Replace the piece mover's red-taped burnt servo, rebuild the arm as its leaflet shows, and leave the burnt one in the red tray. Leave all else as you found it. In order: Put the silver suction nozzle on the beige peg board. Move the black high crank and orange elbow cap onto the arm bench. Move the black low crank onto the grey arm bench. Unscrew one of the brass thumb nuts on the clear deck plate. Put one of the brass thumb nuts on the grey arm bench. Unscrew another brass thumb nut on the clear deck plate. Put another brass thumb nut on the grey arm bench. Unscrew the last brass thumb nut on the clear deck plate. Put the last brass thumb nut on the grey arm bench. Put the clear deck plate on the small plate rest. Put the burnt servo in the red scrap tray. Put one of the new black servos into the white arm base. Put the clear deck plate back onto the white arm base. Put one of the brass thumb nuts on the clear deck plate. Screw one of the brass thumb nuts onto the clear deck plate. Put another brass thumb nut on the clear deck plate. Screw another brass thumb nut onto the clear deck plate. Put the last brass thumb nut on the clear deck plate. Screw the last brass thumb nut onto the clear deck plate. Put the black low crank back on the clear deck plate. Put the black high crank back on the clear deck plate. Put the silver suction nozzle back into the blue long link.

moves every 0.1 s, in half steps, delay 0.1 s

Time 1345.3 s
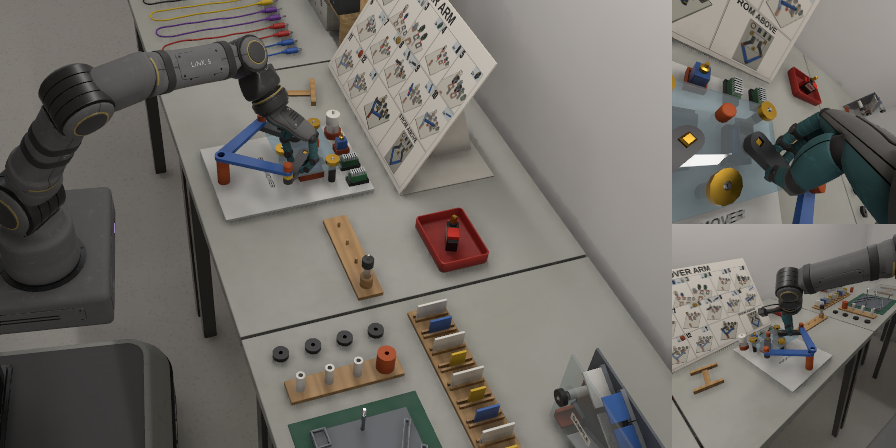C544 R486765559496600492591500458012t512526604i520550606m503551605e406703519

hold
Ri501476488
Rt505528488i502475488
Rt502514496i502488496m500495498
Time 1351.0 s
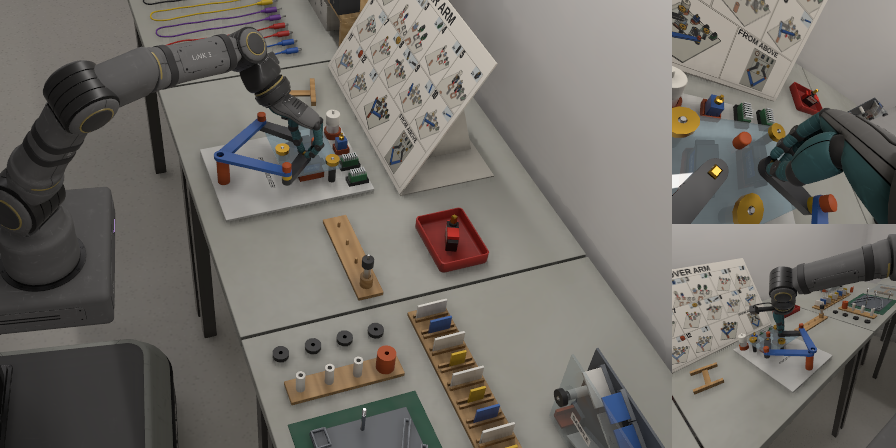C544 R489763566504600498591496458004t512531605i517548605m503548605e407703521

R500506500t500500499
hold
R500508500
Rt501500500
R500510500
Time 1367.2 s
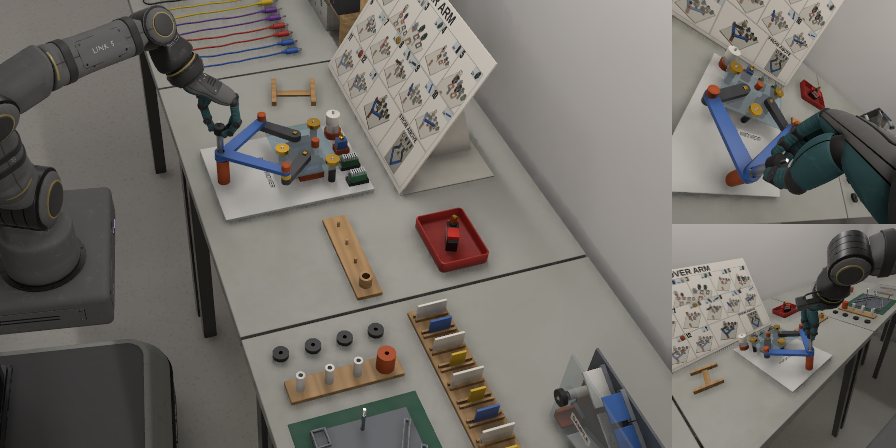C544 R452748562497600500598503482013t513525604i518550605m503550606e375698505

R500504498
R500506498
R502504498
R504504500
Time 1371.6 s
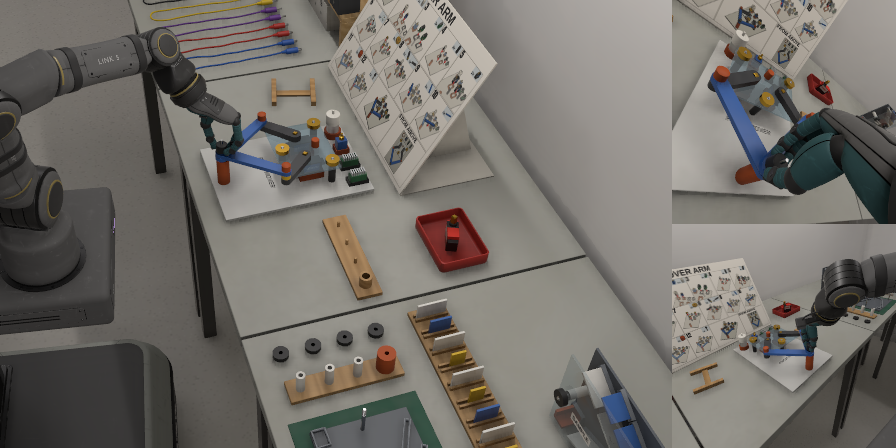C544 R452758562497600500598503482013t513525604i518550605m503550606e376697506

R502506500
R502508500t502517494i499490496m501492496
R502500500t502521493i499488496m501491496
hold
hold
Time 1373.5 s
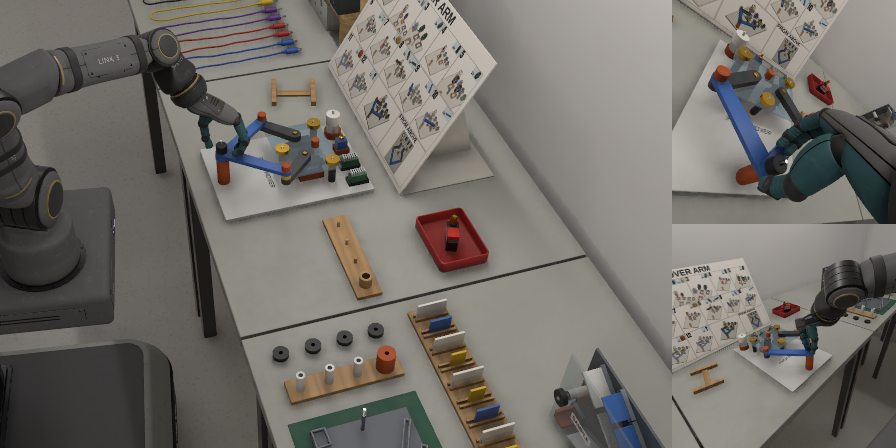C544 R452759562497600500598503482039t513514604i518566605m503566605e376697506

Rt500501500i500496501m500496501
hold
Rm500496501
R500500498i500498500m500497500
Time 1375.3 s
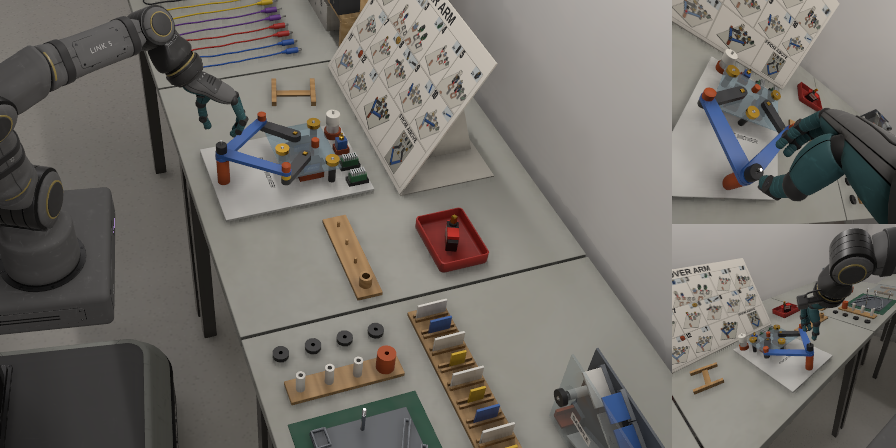C544 R452746562500600500598500482035t513515604i518563605m504563605e375698504

hold
hold
hold
R502488492t500494500i500506500m500506500
R502474484t500489500i500511500m500512500e502506486
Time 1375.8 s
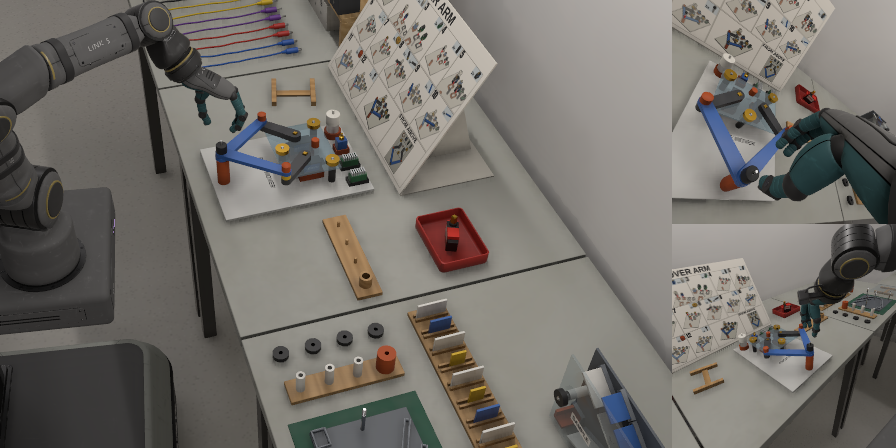C544 R452745562500600500598500482035t513515604i518563605m504563605e374698504

R504464478t500484500i500516500m500516500
R504460472t500486500i500513500m500513500
R508464448498498500500t500491500
R512466422500496500500
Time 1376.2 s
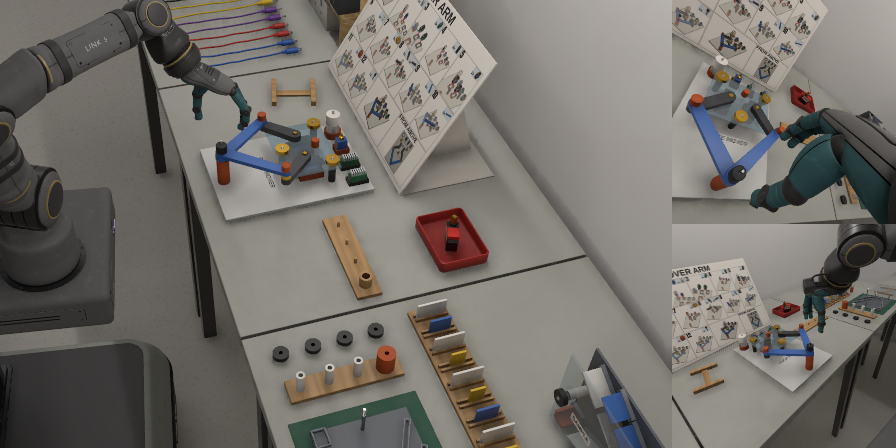C544 R452740558500600501598500482067t513500604i518579606m503579605e374699502

R516470398e482532440
R516474386500494500500
R516476382500494500500
R516476378498494500500e478540442
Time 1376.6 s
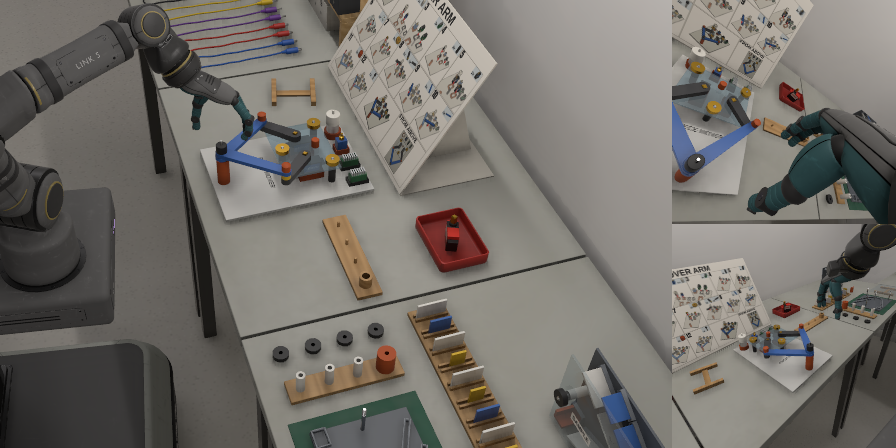C544 R454735544500600501599500484071t513497604i518581605m503581605e372703494

R516474380498494500500
R516474378498494500500
R518474380500494502500e488534460
R518476386500494502500
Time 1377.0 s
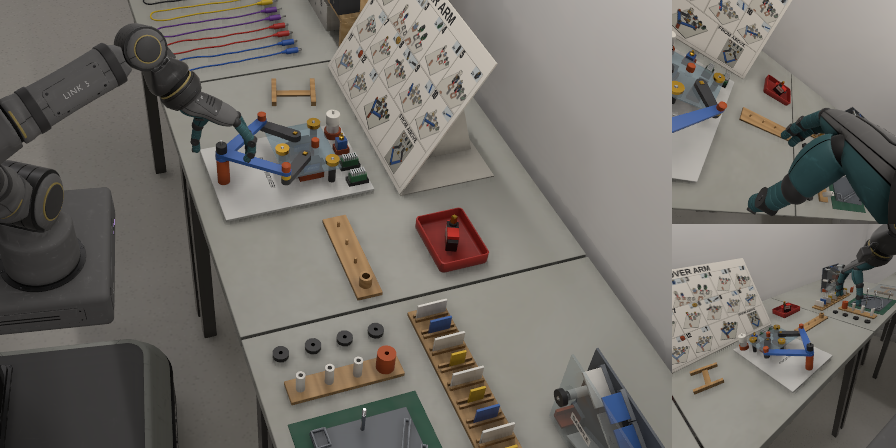C544 R457731525500600500599500488071t513497604i518581605m503581605e368709486

R516484416
R510492450
hold
hold
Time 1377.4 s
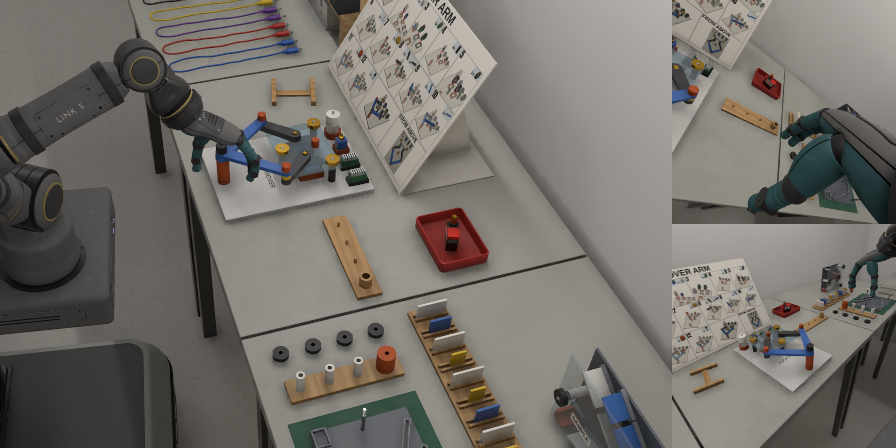C544 R459729513500600501600500490071t513497604i518581605m503581605e368713482

hold
hold
hold
hold
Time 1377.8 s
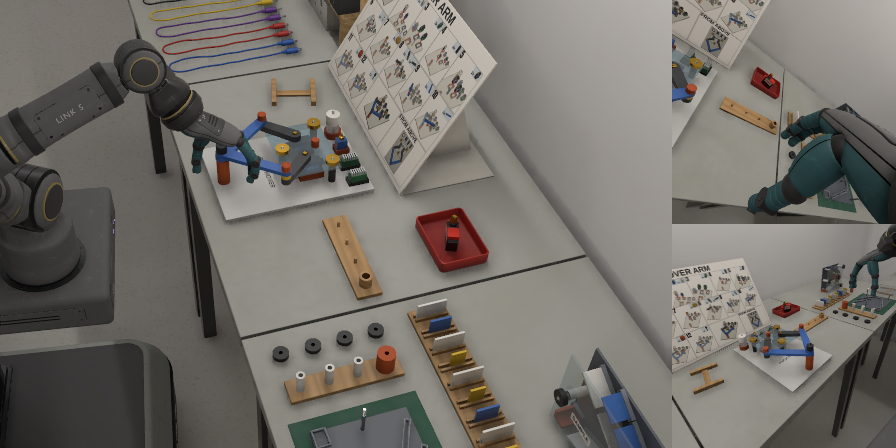C544 R459729512500600500599500490071t513497604i518581605m503581605e367713482

R502498502
hold
hold
R502500502
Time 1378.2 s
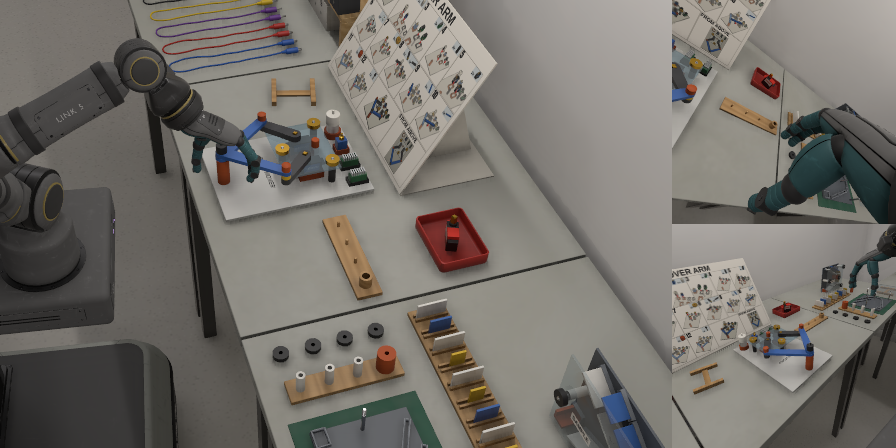C544 R459729513500600500599500490071t513497604i518581605m503581605e368713482

hold
hold
R502500500
done
